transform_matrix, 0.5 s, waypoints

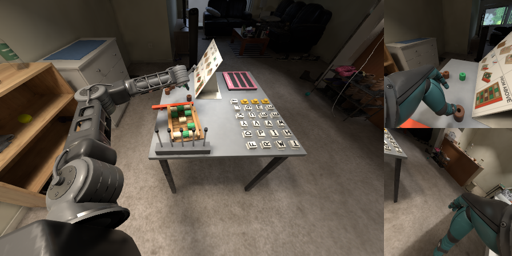R 433 -365 163, 0 0 -100, 100 0 0, 96, tips 15 -12 123, 21 106 124, 4 106 125, -13 107 122. L 487 746 117, 48 19 -85, 27 -96 -7, 28, tips 15 -17 124, 15 -77 125, 6 -43 74, -10 -40 66. Base. Head 63 49. Camera 195 70 555, 30 59 -75, 89 -45 0
right matrix: -0.001 1.000 0.000 0.433 1.000 0.001 0.000 -0.365 0.000 0.000 -1.000 0.163; gripper: 0.096; thumb: 0.015 -0.012 0.123; index: 0.021 0.106 0.124; middle: 0.004 0.106 0.125; ring: -0.013 0.107 0.122
left matrix: 0.834 0.265 0.484 0.487 0.193 -0.962 0.195 0.746 0.517 -0.069 -0.853 0.117; gripper: 0.028; thumb: 0.015 -0.017 0.124; index: 0.015 -0.077 0.125; middle: 0.006 -0.043 0.074; ring: -0.010 -0.040 0.066
base: 0.000 0.000 0.000
head: 1.100 0.850

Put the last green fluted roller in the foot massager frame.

right matrix: -0.001 1.000 0.000 0.433 1.000 0.001 0.000 -0.365 0.000 0.000 -1.000 0.162
left matrix: 0.524 0.474 0.708 0.541 0.281 -0.881 0.381 0.913 0.804 0.000 -0.594 0.056; thumb: 0.015 -0.018 0.124; index: 0.015 -0.076 0.125
head: 1.098 0.851
